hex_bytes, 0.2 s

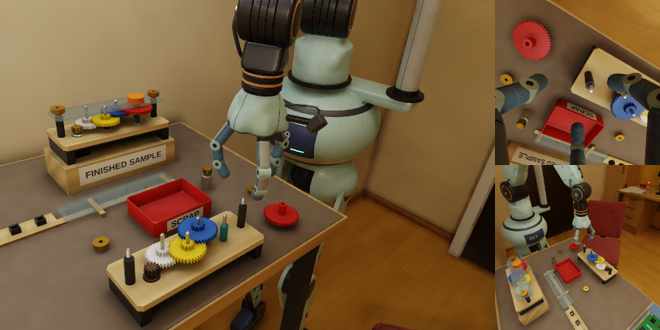R 37 321 554, 0 100 1, -74 1 -67, 74, tips 0 -45 146, 39 23 146, -39 23 146. Base. Camera 452, 5 48 88, 100 -10 0

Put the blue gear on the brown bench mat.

7DEA5F7FB8008004E679B800800800800800800800800800800800800
